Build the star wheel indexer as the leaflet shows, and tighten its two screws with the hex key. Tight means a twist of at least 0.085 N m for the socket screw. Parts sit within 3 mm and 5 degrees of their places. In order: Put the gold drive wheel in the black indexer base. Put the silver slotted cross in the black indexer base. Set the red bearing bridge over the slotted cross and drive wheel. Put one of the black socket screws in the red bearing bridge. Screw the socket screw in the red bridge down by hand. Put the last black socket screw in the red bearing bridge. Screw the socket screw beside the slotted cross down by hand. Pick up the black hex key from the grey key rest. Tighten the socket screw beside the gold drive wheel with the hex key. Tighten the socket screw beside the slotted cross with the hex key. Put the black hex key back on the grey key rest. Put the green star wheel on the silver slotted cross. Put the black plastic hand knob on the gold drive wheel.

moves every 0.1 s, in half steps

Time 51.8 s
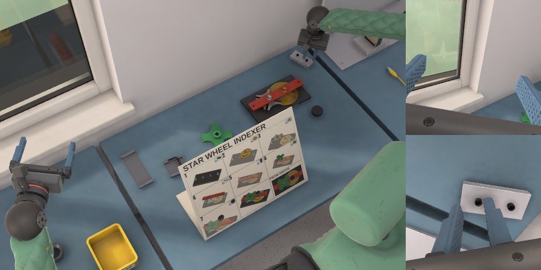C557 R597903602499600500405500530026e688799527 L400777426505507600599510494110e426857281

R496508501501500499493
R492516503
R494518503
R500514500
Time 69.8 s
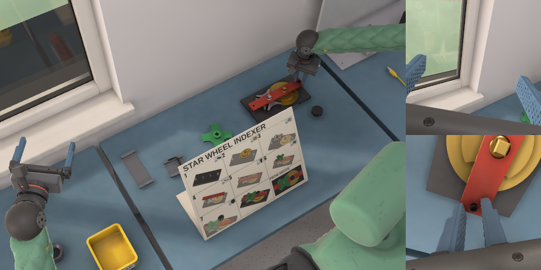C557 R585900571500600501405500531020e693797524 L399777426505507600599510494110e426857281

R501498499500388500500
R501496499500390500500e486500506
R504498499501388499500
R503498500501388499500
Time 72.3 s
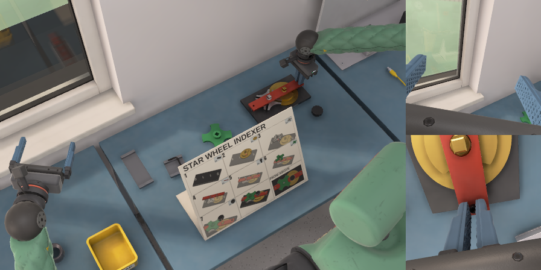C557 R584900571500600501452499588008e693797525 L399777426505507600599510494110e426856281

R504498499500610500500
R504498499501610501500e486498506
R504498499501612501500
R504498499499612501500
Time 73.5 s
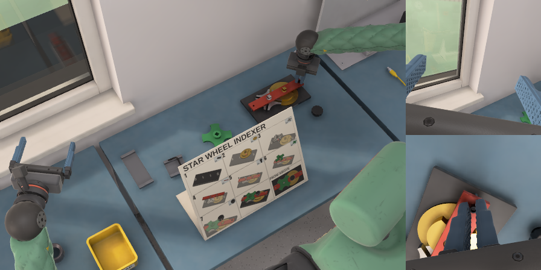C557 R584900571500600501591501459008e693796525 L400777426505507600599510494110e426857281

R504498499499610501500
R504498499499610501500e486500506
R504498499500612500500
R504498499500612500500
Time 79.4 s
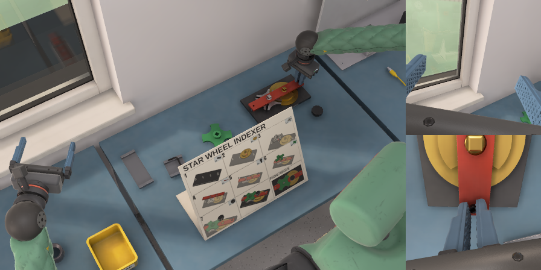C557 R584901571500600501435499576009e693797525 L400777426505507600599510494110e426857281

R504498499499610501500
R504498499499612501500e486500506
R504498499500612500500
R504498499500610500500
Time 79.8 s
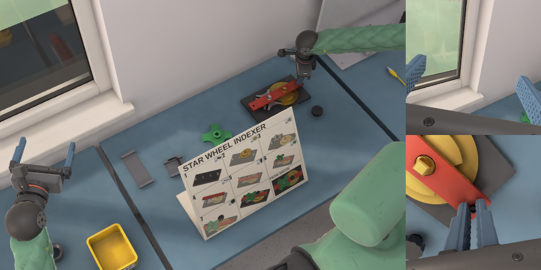C557 R584901571500600501512499599009e693796525 L399777426505507600599510494110e426857281

R504498499500612500500
R504496499501612501500e486498506
R504498499500612503500
R504498499499610501500
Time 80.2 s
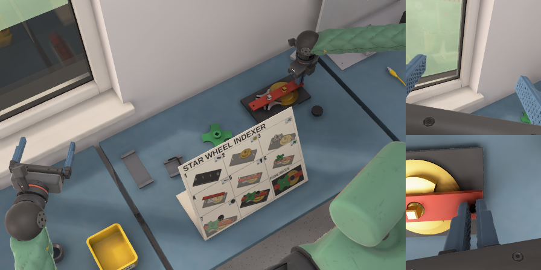C557 R584901571499600501582500558009e693796524 L400777426505507600599510494110e426857281

R504498499499612501500e486500506
R504498499500610500500
R504498499500610500500
R504496499499610501500e486500506
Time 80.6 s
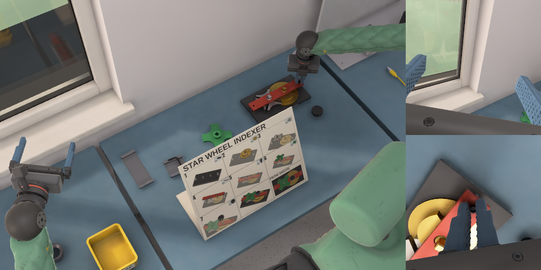C557 R584901571500600501599500489009e693796525 L399777426505507600599510494110e426857281

R504496499499610501500
R504498499499610501500
R504498499499610501500e486500506
R504498499500608500500
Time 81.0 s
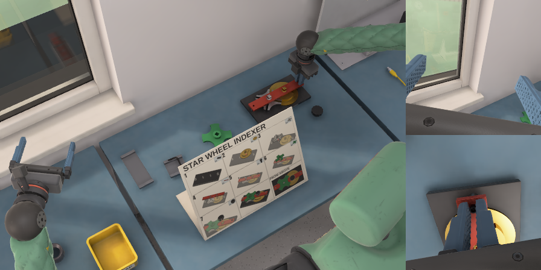C557 R584901571499600501551501414009e693796525 L400777426505507600599510494110e426857281

R504498499500610500500
R504496499499604501511e486500506
R504496499499566501500
R504496499500526500500
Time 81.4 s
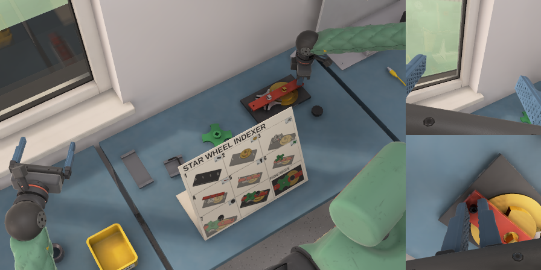C557 R585901571500600501493501400020e692795525 L399777426505507600599510494110e426857281

hold
R501498499
hold
hold
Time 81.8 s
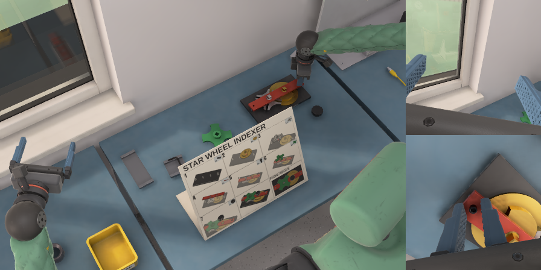C557 R585901571500600501493501400020e692795525 L399777426505507600599510494110e426857281

hold
hold
R503482500500492500500
R503468500500482500500
R504468504500464500500
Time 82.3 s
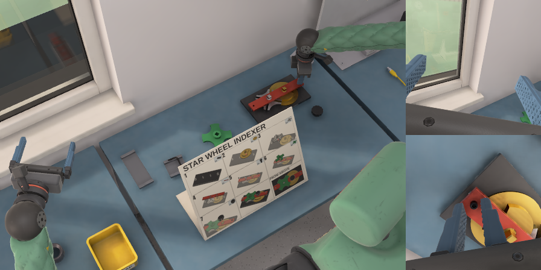C557 R584898571500600501497501400020e693794524 L400777426505507600599510494110e426857281

R504478507500448500506
R503484514500438500500
R503488517500432500500e480500508
R504490518500432500500e480500508
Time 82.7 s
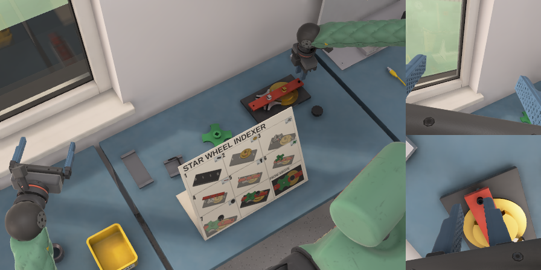C557 R585894573500600501537501407026e693793524 L400777426505507600599510494110e426857281

R504490518501432499500e480502508
R504492518501430499500e480504508
R504492518500430500500e480504508
R506494520500432500500
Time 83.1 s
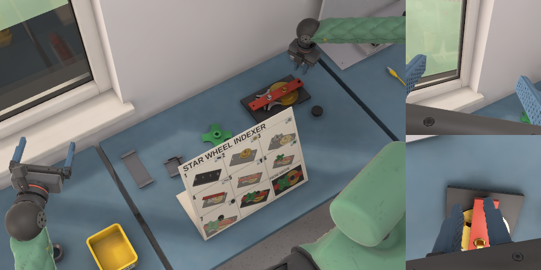C557 R585893578500600501582500443026e692793525 L399777426505507600599510494110e426857281

R506496520500432500500
R504496521500430500500
R504496521500430500500
R504496521500432500500e482504507
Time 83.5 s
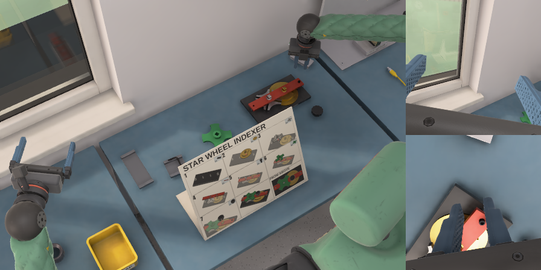C557 R585892582500600500600500491026e691795525 L400777426505507600599510494110e426857281

R506498520500430500500e476504510
R504498521501430499500e482506507
R503498520501430501500e480510508
R504500521500430500500e482510507
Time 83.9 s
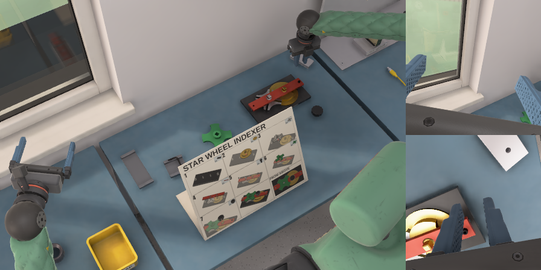C557 R586892587500600500591500542026e690795526 L399777426505507600599510494110e426857281

R506502520500432500500e476508510
R504500518500430500500
R504500518500430500500
R504502518500432500500
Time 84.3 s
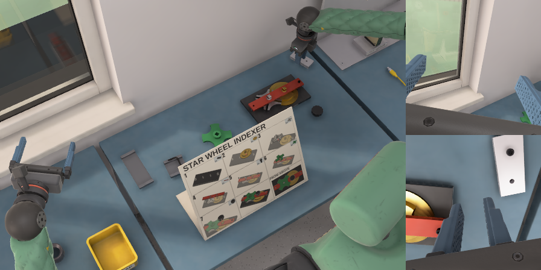C557 R586893591500600500563500577026e688796527 L399777426505507600599510494110e426857281

R504502521501432501500
R506502520501432501500
R506504520500430500500e473508510
R504502521500430500500
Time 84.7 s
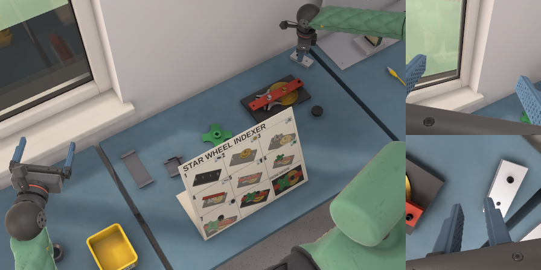C557 R587894596500600500510500600026e686798527 L400777426505507600599510494110e426857281

R503502520501432499500
R504506518501430499500
R503506517500428500500
R504506518500430500500e475512508
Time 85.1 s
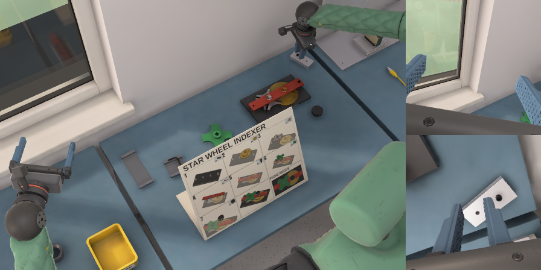C557 R587895600500600500459500591026e684800528 L399777426505507600599510494110e426857281

R506506517500432500500e475512508
R504506518500430500500e476514507
R504510518500430500500e476518507
R503508517500430500500e470516510
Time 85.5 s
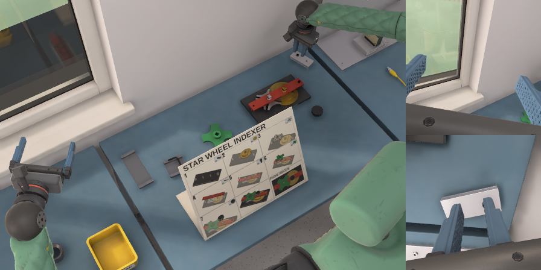C557 R587897604500600500419500559026e682802529 L399777426505507600599510494110e426857281

R506510517500430500500e470514510
R504512516500432500500
R503510514501434501500
R503512511500436500500
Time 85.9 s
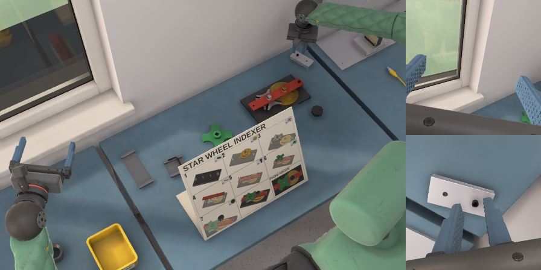C557 R587900608500600500402500518026e679804530 L399777426505507600599510494110e426857281

R504512510500442500500
R503510506500456500500
R503506503500470500500
R503502500500482500500
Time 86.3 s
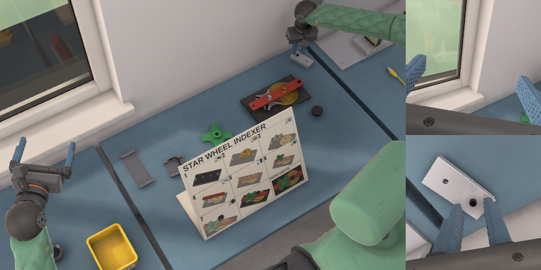C557 R587903610500600500403500477026e678806530 L400777426505507600599510494110e426857281

hold
hold
hold
R503506500501502501493
R503516500
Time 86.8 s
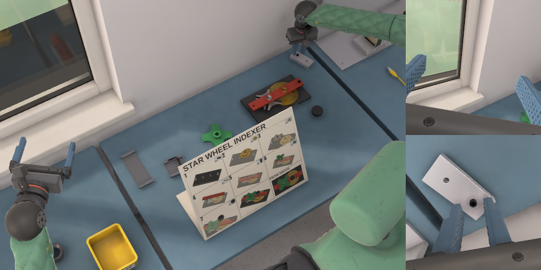C557 R587903610500600500403500475026e678807530 L400777426505507600599510494110e426857281

R504518499
R504514499
R503506500
hold
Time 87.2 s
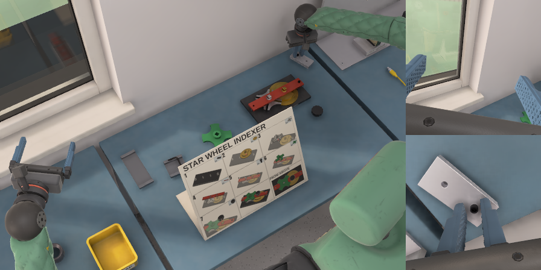C557 R588907610500600500403500475019e678809530 L400777426505507600599510494110e426857281

hold
R501498499500500500481
hold
hold
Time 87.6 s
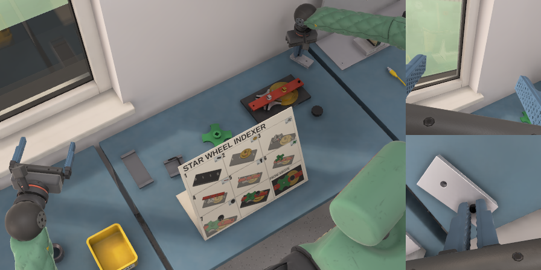C557 R587907610500600500403500475009e677809530 L400777426505507600599510494110e426857281

hold
hold
hold
R504482499
R501466496e489486503 Le494494503
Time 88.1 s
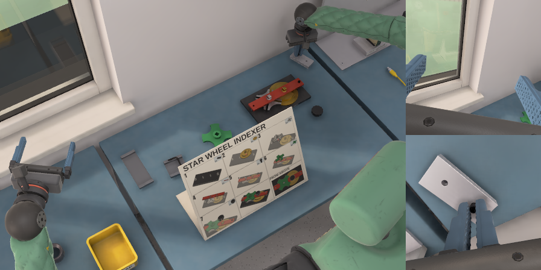C557 R588905610500600500403500475008e678808530 L399777426505507600599510494110e426857281

R493448484500492500500
R480438469500484500500
R465442448500478500500
R454456431500472500500
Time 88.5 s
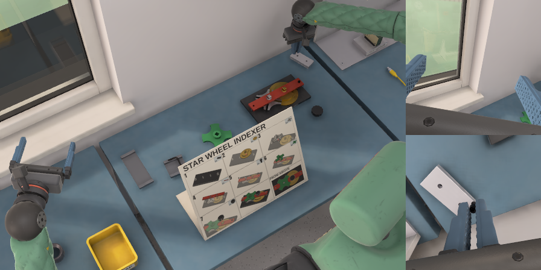C557 R582894602500600501407500463008e680802529 L400777426505507600599510494110e426857281

R445466422499470501500
R442474419499470501500e476486507
R442480416500470500500
R441484415500470500500
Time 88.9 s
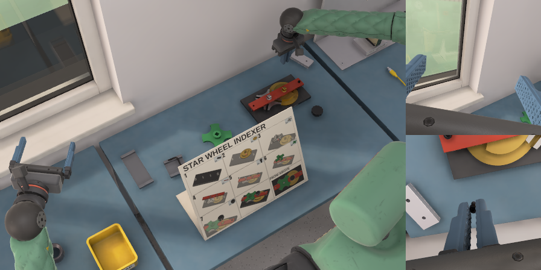C557 R569889584500600501418500443008e679798529 L399777426505507600599510494110e426857281

R444488418497470500500
R442490416497470500500
R441496415500470500500e458500511
R442502416500470500500e452496511
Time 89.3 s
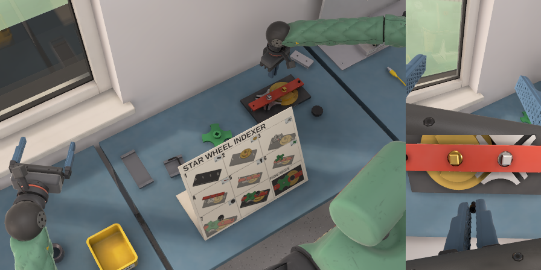C557 R556888566500600501433500426008e674797531 L399777426505507600599510494110e426857281

R442506416500470500500
R444510418500472500500
R448514425499472501500
R455524432499474501500
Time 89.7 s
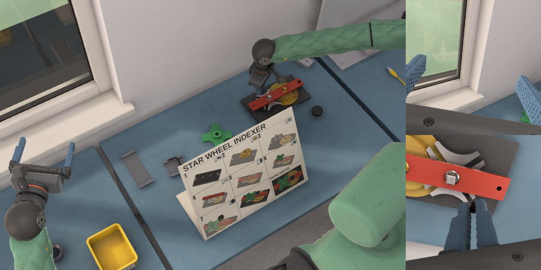C557 R544891549500600500450500413008e665798533 L399777426505507600599510494110e426857281

R466528449499480501500e455516508
R482524470500486500500e466510506
R494514486
hold
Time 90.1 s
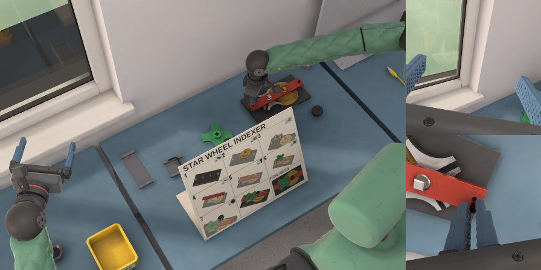C557 R540896543500600500458500409008e660800533 L399777426505507600599510494110e426857281

R501496499
hold
hold
R503504500
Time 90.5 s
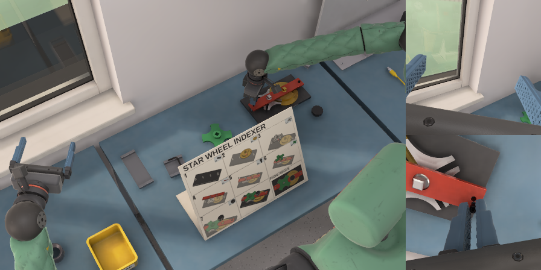C557 R539896543500600500457500409008e660800533 L400777426505507600599510494110e426857281

R504512499
R504512499
R503506500
hold
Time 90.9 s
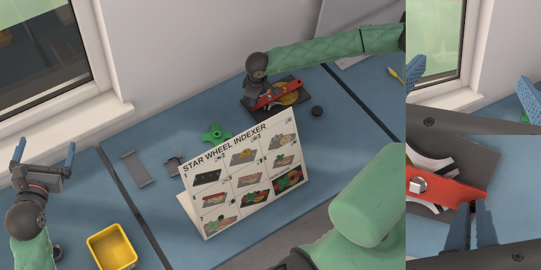C557 R540898543500600500457500409008e659801534 L399777426505507600599510494110e426857281

R501500499
hold
R503500497
R504502499
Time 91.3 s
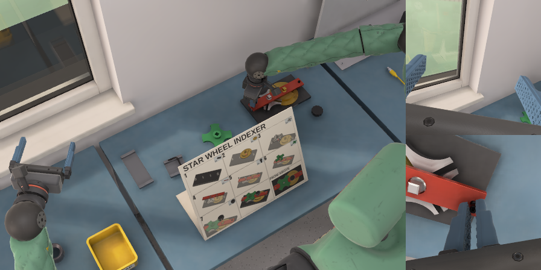C557 R540899543500600500457500409008e659801534 L399777426505507600599510494110e426857281

R503504500
R503506500
R503504500
hold
hold
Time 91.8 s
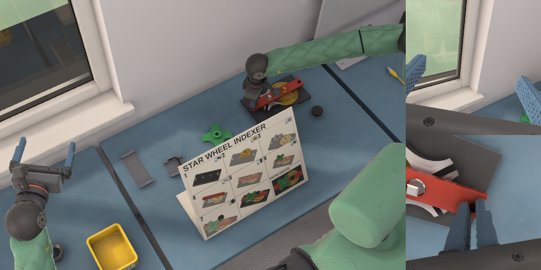C557 R540900543500600500457500410008e659802534 L400777426505507600599510494110e426857281

R503502500500544503500
R503502500500588503500e493506501
R503500500500604500500
R501500499500608500500
